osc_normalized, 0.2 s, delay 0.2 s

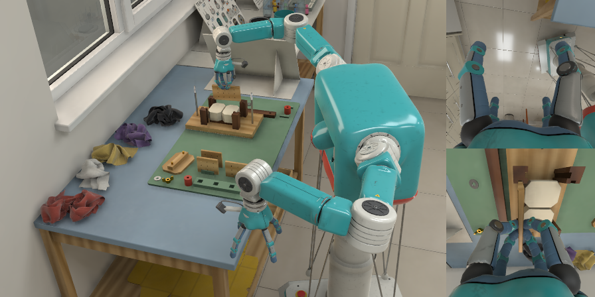R 420 -565 167, 0 2 -100, 92 38 1, 8, tips 0 -11 123, 11 0 122, 0 11 123, -11 0 122. L 384 397 217, 0 0 -100, 51 -86 0, 126, tips 0 73 123, 73 0 123, 0 -73 123, -73 0 123. Base. Camera 460 1419 1224, -1 -82 -57, -100 5 -6

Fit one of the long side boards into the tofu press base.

[-0.002, 0.003, -0.013, -0.001, -0.014, 0.000, 1.00, 0.000, 0.000, 0.000, 0.008, -0.006, 0.008, 0.000, 0.000, 0.000, 0.000, 0.000, 0.000, 0.000, 0.000, 0.000, 0.000, 0.000, 0.000, -1.00, 0.000, 0.000, 0.000, 0.000, 0.000, 0.000, 0.000, 0.000, 0.000, 0.000, 0.000, 0.000, 0.000, 0.000, 0.000]
